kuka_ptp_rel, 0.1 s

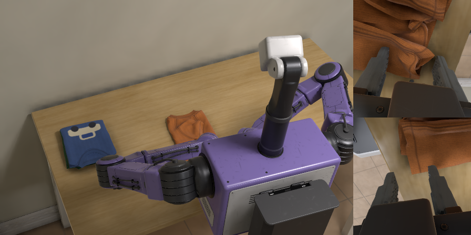R joints 94 30 57 133 -90 -77 38, 285 -75 47, 3 0 -100, 100 0 3, 45. L joints 54 35 90 121 -88 -107 31, 307 57 19, -6 0 -100, -100 0 6, 63. Torso joints 789. Base. Camera -710 537 1466, 67 -24 -70, -31 -95 3

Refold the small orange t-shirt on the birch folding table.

L: PTP_REL {A1 -0.12, A2 0.01, A3 -0.19, A4 0.44, A5 -0.50, A6 -0.10, A7 0.51}
L: GRIP(67.8)
